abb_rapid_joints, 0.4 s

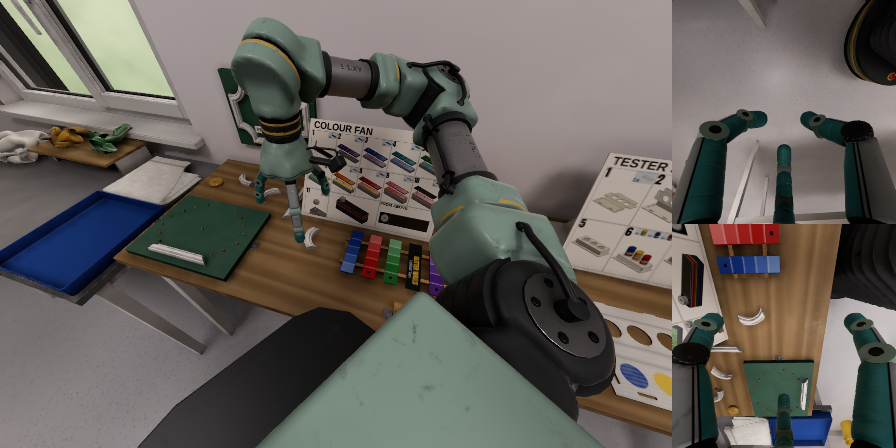R joints 103 46 -79 120 -118 128 118, 401 -199 230, 0 0 -100, -6 100 0, 142, tips 0 -81 147, 70 40 147, -70 40 147. L joints 90 61 -93 76 -122 104 -141, 524 482 71, 0 0 -100, -54 -84 0, 45, tips 0 30 147, 26 -15 146, -26 -15 146. Torso joints 306. Base. Head -39 47. Camera 87 -49 541, 53 -43 -73, -63 -78 0
T_ROB_R: MoveAbsJ [103.3,45.6,-79.5,120.0,-117.6,127.9,118.3], vmax, fine, tool0;
T_ROB_R: g_MoveTo 142.1;
T_ROB_R: Set_thumb [0.0,-80.7,146.8];
T_ROB_R: Set_index [69.9,40.2,146.9];
T_ROB_R: Set_middle [-69.9,40.2,146.9];
T_ROB_L: MoveAbsJ [89.6,61.1,-93.4,75.6,-121.9,104.0,-140.5], vmax, fine, tool0;
T_ROB_L: g_MoveTo 44.5;
T_ROB_L: Set_thumb [0.0,30.0,146.6];
T_ROB_L: Set_index [26.4,-15.0,146.4];
T_ROB_L: Set_middle [-26.4,-15.0,146.4];
Set_torso [306.4];
Set_base [0.0,0.0,0.0];
Set_head [-39.2,47.0];

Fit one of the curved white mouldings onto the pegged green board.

T_ROB_R: MoveAbsJ [99.5,48.2,-86.9,117.5,-119.7,118.1,88.4], vmax, fine, tool0;
T_ROB_R: g_MoveTo 122.0;
T_ROB_R: Set_thumb [0.0,-67.4,146.4];
T_ROB_R: Set_index [58.7,33.2,146.1];
T_ROB_R: Set_middle [-58.7,33.2,146.1];
T_ROB_L: g_MoveTo 44.9;
T_ROB_L: Set_thumb [0.0,30.6,146.3];
T_ROB_L: Set_index [26.4,-14.9,146.4];
T_ROB_L: Set_middle [-26.7,-15.1,146.4];
Set_base [0.1,-0.1,0.0];
